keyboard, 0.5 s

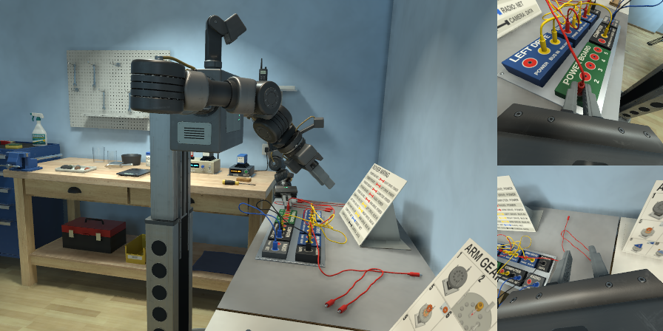R 203 182 880, 69 70 16, 23 -1 -97, 32. L 205 463 1632, 5 50 -87, -100 0 -6, 11. Base. Camera 513, 1 16 99, 100 -3 0

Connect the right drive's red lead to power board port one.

R> z7 L> z21
